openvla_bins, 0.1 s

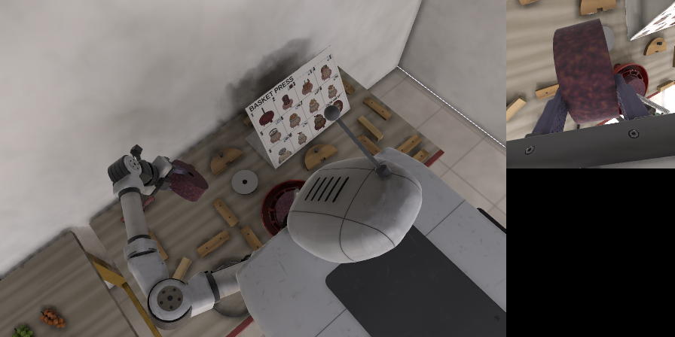R -236 32 1220, 41 11 90, 64 -74 -20, 54. Base. Camera 2147, -8 -44 -90

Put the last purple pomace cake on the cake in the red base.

137 121 112 140 146 128 101 128 128 128
